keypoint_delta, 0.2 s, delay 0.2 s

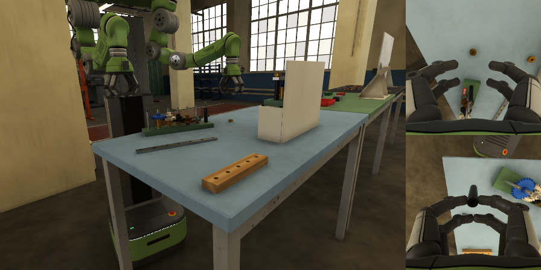R -307 85 861, 0 100 -1, 66 1 75, 13, tips 19 -15 132, 18 14 131, -18 7 128, -18 -7 128. L 143 113 1159, -1 100 0, 57 0 -82, 50, tips 18 33 132, 18 -33 132, -18 -32 132, -18 33 131. Base. Camera 1118, -1 27 96, 100 3 0

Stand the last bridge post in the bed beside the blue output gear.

R533485535508500512491499492t500505498i500491496m500499499r500501500 L500500500503500496498500504t500500500i500500500m500500500r500500500 B500500500
